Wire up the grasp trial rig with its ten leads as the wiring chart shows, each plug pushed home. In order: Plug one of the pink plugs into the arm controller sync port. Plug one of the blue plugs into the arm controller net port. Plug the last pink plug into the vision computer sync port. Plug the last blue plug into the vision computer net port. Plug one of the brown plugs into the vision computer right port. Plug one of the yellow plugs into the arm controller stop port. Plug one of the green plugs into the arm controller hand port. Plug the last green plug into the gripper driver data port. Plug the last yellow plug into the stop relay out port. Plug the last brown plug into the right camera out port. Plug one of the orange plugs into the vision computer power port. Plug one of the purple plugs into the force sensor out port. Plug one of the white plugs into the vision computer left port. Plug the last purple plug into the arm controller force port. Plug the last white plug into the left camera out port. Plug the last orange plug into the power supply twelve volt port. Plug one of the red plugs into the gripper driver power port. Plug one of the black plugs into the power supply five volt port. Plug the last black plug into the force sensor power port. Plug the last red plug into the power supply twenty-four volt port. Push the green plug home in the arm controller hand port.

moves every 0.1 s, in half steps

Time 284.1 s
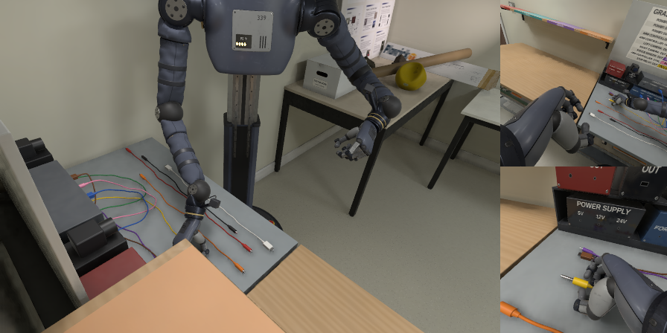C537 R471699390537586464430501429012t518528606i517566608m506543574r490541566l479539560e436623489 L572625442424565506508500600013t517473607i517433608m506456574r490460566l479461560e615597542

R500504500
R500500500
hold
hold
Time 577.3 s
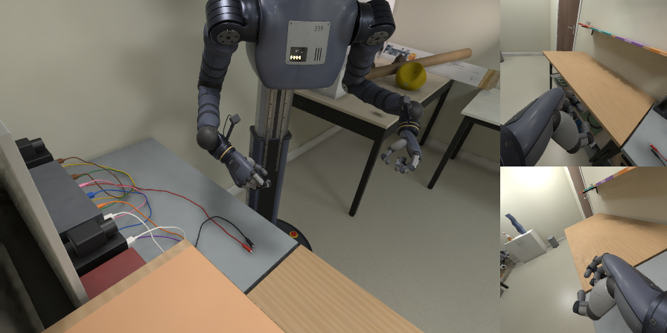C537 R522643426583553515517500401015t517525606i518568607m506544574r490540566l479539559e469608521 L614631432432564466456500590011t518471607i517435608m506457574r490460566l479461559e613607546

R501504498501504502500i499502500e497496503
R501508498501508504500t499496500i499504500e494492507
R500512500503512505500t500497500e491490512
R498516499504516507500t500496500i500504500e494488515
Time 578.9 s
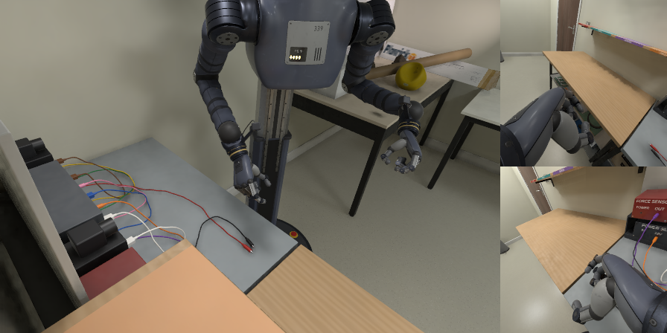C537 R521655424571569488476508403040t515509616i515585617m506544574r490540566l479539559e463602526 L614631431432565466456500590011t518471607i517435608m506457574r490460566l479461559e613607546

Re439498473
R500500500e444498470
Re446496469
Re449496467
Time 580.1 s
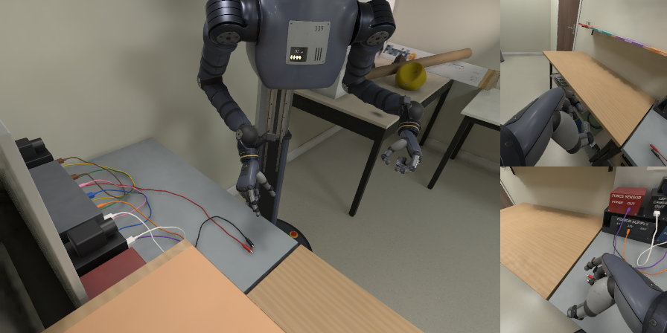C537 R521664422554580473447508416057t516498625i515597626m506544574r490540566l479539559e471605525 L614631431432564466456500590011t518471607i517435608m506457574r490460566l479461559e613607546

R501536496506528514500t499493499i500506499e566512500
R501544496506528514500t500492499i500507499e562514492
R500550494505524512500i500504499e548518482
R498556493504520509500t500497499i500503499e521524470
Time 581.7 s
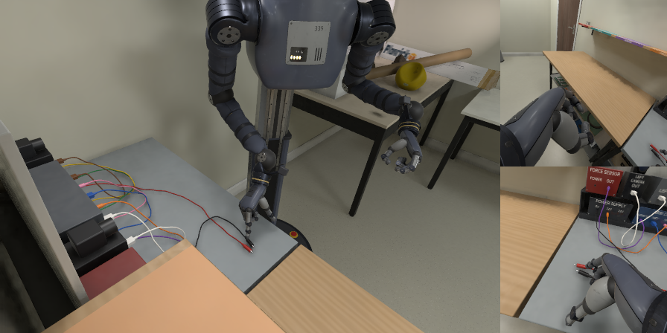C537 R519687419532588466423504436068t515489623i515601625m506544574r490540566l479539559e480615514 L614631432431564466456500590011t518471607i517435608m506457574r490460566l479461559e613607546

R492504492498502499500t500505501i500495501e483506485
R491506489498502501500t500507501i500494500e484506483
R487508488498504501500t500511500i500494499e482508481
R485510486496504499500t500511498
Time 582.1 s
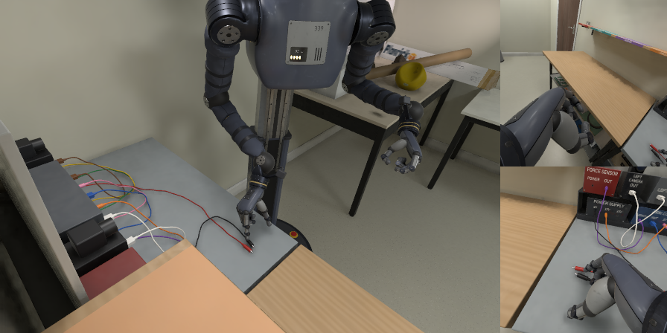C537 R516689417531588463421502438052t515500625i515590627m506544574r490540566l479539559e476616510 L614632431431564466456500590011t518471607i517435608m506457574r490460566l479461559e613607546

R485512486496504499500t500511493e482508481
R485512486496504499500t500511485i500494489e482508476
R483512485498504499500t501510485i501490484e483508479
R483512485498504501500t501511489i501490484e487506480
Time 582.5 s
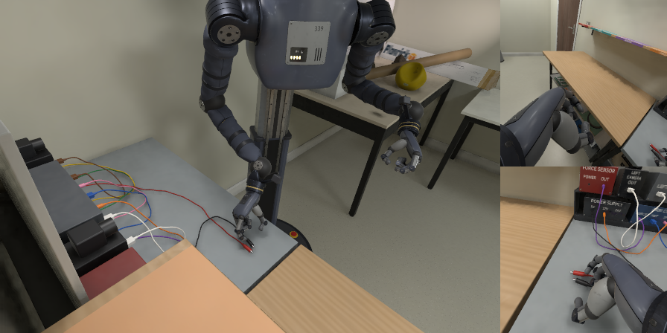C537 R513692413531587460420501441032t516515610i516580613m506544574r490540566l479539559e472618505 L614632431432564466456500590011t518471607i517435608m506457574r490460566l479461559e613607546

R487510488498504501500t501512495i501491491e487506480
R490506491498504499500t501508498i501490497e484504481
R492504492498502499500t501505499i501490499
R493504494498502499500t501506500i501494500e487502486
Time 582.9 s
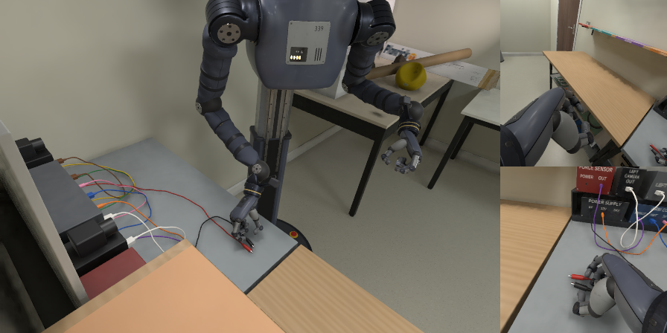C537 R511693411529586458418500442017t517524607i517569608m506544574r490540566l479539559e470619502 L614631431432564466456500590011t518471607i517435608m506457574r490460566l479461559e613607546

Ri501495500
Rt499496499i500498499
R500500500t500497500i500498500
Rt500501500i500499500
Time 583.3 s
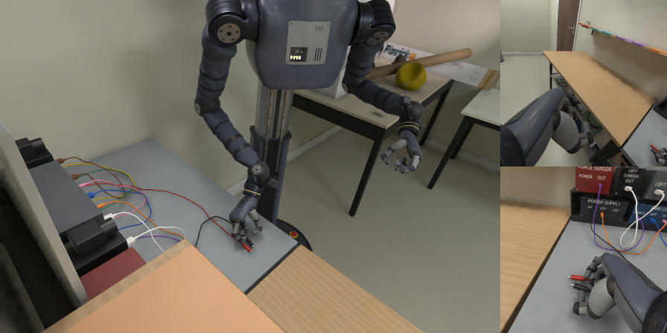C537 R510693411529586458418500443015t517524606i517566608m506544574r490540566l479539559e469619500 L614631431431564466456500590011t518471607i517435608m506457574r490460566l479461559e613607546

Rt500503500
Rt500501500
Rt500502499i500497499m500500499
Rt500502500i500499500m500500501
Rt500502499i500498499m500500499
Rt501501500i500501500m500500501
hold
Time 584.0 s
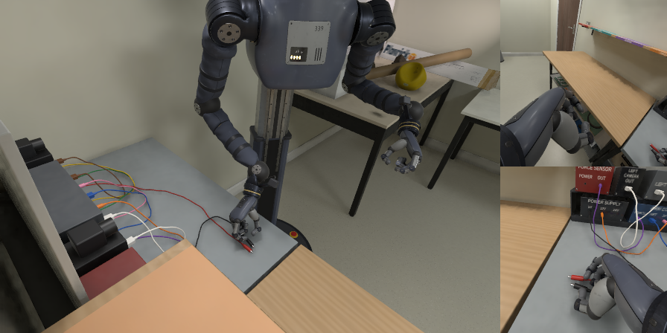C537 R510693411529586458418500443009t517529606i518564607m506543574r490540566l479539559e469619500 L614631432431564466456500590011t518471607i517435608m506457574r490460566l479461559e613607546

R501504502e495502495
R503508503
R503510503e493502488
R501512502
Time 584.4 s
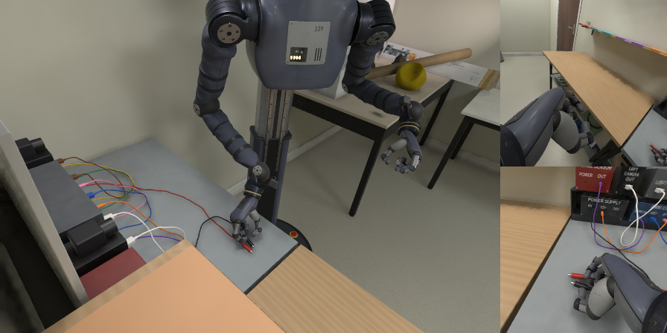C537 R511695412529586458418500443010t518529606i518565607m506543574r490540566l479539559e468619499 L614631432432564466456500590011t518471607i517435608m506457574r490460566l479461559e613607546

R499512502e492502485
R500510500
R500512500
R500510500
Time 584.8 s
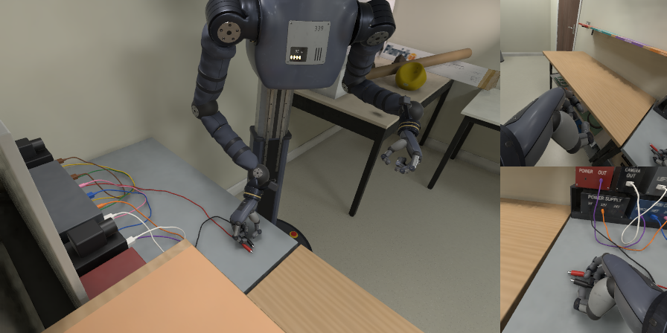C537 R511697412529586458418500443010t518529606i518565607m506543574r490540566l479539559e467620497 L614631431432564466456500590011t518471607i517435608m506457574r490460566l479461559e613607546

R501506498
R500506500
R500506500
R500506500500498500500
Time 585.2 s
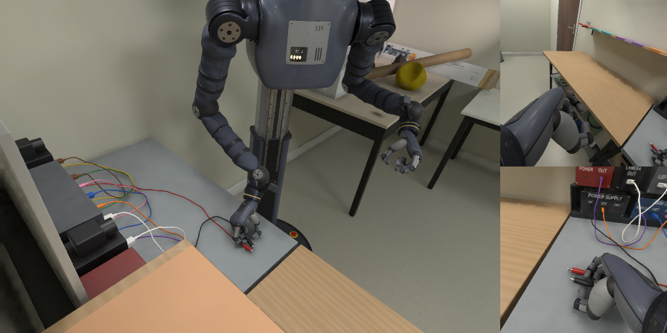C537 R511698412529586458418500443009t518529606i518565607m506543574r490540566l479539559e467620496 L614631432431564466456500590011t518471607i517435608m506457574r490460566l479461559e613607546

R500500500500500500500
hold
Ri499500501
hold
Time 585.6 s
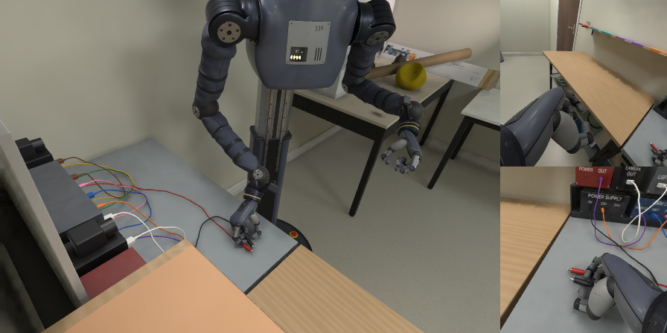C537 R511698412529586457418500443009t518529606i518565607m506543574r490540566l479539559e467620496 L614632431431564466456500590011t518471607i517435608m506457574r490460566l479461559e613607546

hold
hold
hold
R502500499500498500500i500501501
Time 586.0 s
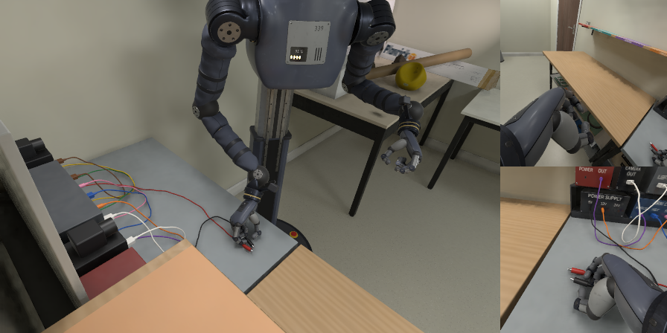C537 R511698412529586457418500443009t518529606i518565608m506543574r490540566l479539559e468620496 L614631432432564466456500590011t518471607i517435608m506457574r490460566l479461559e613607546

R502498499
R502498501
R503500503
R505502504
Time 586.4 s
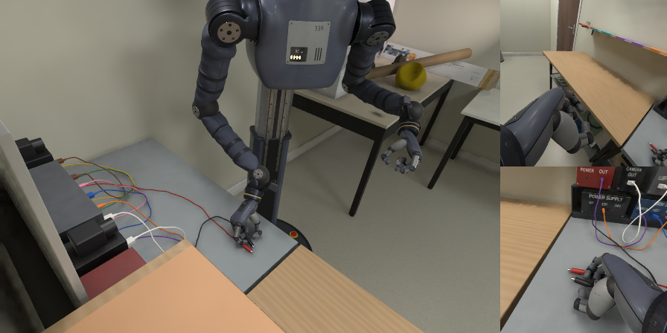C537 R512698412529586458418499442010t518529606i518565609m506543574r490540566l479539559e468620497 L614631431432564466456500590011t518471607i517435608m506457574r490460566l479461559e613607546

R505502504502500499500i499500499
R505502504
R505504504
R505504504
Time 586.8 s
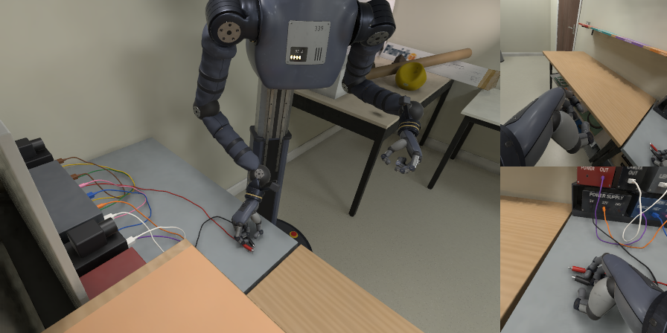C537 R513699413530586458418500442010t518529606i517566608m506543574r490540566l479539559e468620497 L614631432432564466456500590011t518471607i517435608m506457574r490460566l479461559e613607546

R505504504i500499500
R505504504
R500500500
Ri500499500
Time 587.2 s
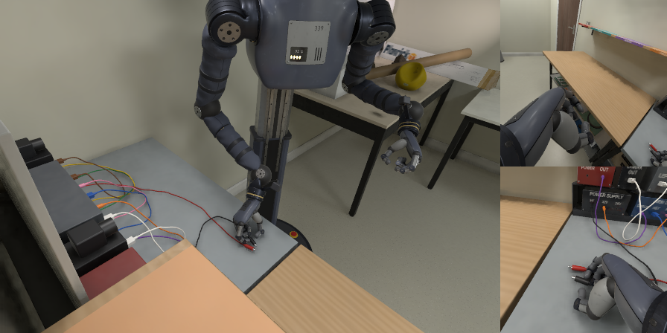C537 R513699413530586458418500442010t518529606i517565608m506543574r490540566l479539559e469620497 L614631432431564466456500590011t518471607i517435608m506457574r490460566l479461559e613607546

hold
hold
hold
hold
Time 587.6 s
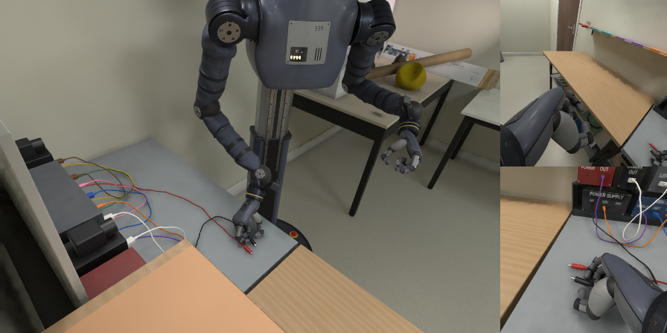C537 R513699413530586459418501442010t518529606i518565608m506543574r490540566l479539559e469620497 L614631431432564466456500590011t518471607i517435608m506457574r490460566l479461559e613607546

hold
R499500498
R497500497
R496502499
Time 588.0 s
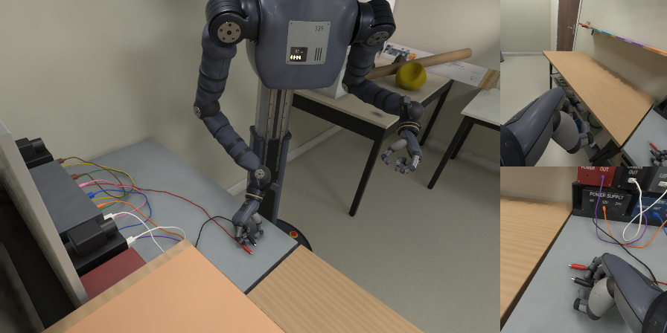C537 R513699413530586459418501442010t518529606i518565608m506543574r490540566l479539559e468620497 L614631431432564466456500590011t518471607i517435608m506457574r490460566l479461559e613607546

R498502499
R498502499498500501500
hold
R502502501
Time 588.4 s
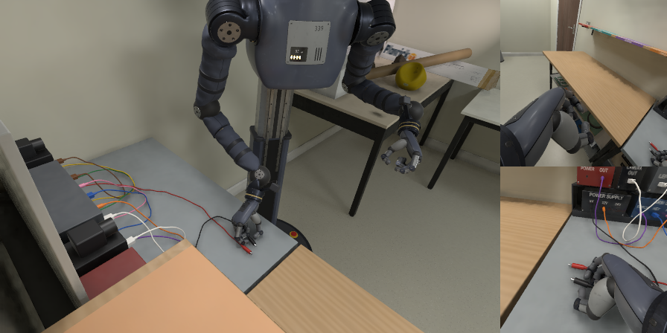C537 R512699413529586458418499442010t518529606i518565608m506543574r490540566l479539559e469620497 L614631432431564466456500590011t518471607i517435608m506457574r490460566l479461559e613607546

hold
R500504500
hold
R500500500t499500500
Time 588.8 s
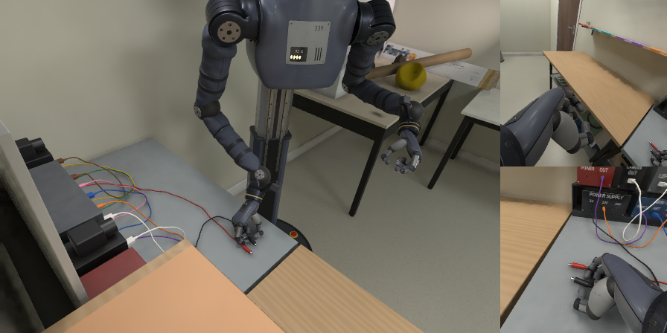C537 R513699413529586457418499442009t518529606i518564608m506543574r490540566l479539559e469620497 L614631432431564466456500590011t518471607i517435608m506457574r490460566l479461559e613607546

hold
hold
hold
hold
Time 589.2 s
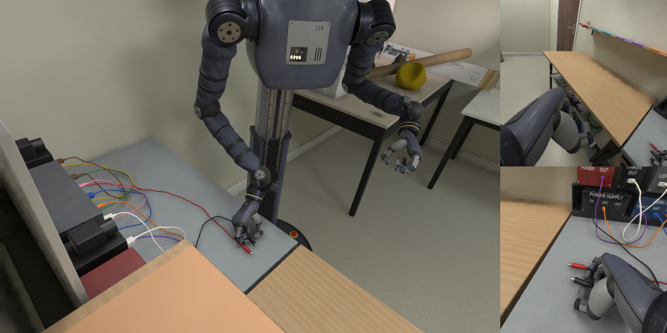C537 R513699413529586458418499442009t517529606i518565608m506543574r490540566l479539559e469620497 L614631432431564466456500590011t518471607i517435608m506457574r490460566l479461559e613607546

hold
Rt500499501
hold
Rt500502501i500498500
R500502500t500505500i501495500
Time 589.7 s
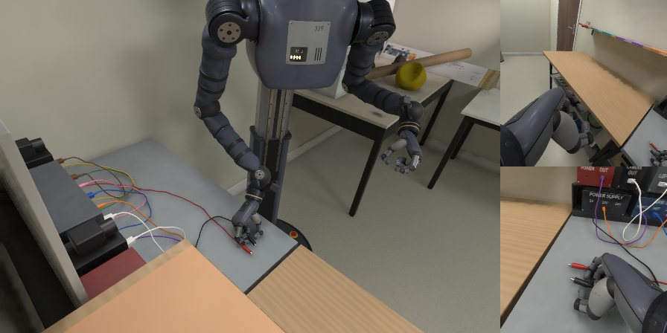C537 R513699413529586458418499442009t518529607i518564608m506543574r490540566l479539559e469620497 L614631432431564466456500590011t518471607i517435608m506457574r490460566l479461559e613607546

hold
Ri501495500
Ri500495500
Rt499501500i500495500
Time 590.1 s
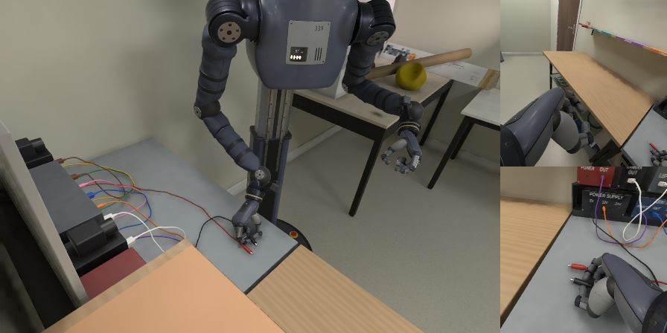C537 R513699413529586458418500442002t518534606i519559608m506543574r490540566l479539559e469620497 L614631432431564466456500590011t518471607i517435608m506457574r490460566l479461559e613607546

Rt500498500i500499500
Rt500502498i501497498m500500499r500500499
Rt500505498i501495497m500500497r500500497l500500497
hold
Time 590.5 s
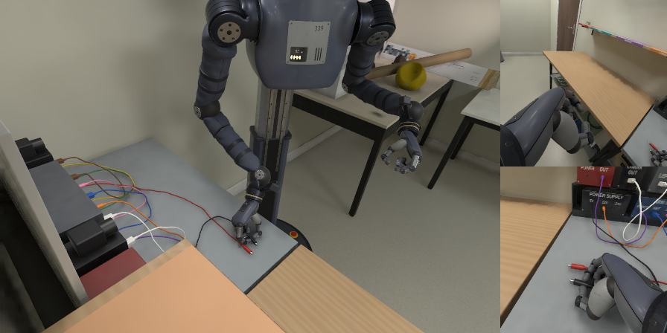C537 R513700413529586458418499442001t518534606i519557607m506543573r490540565l479539559e469620497 L614631432431564466456500590011t518471607i517435608m506457574r490460566l479461559e613607546

Rt500503499i500497499m500500497r500500497
Rt500501500m500500497r500500497l500500498
Rm500500497l500501498
R500500500m500500497r500501498
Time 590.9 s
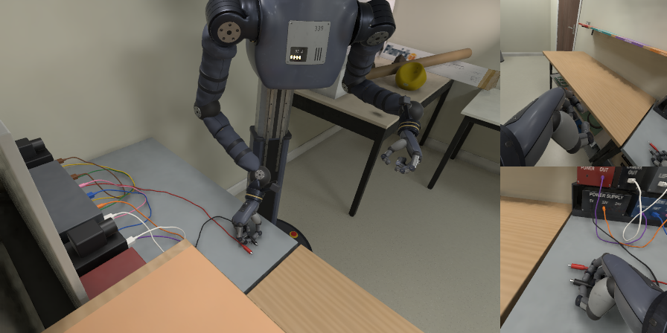C537 R513699413529586458418499442001t518534606i519556608m507544569r490540561l479540555e469620497 L614631432432564466456500590011t518471607i517435608m506457574r490460566l479461559e613607546

R500494500
R498488499
R498478499500502500500e486496498
R501468498e475496491
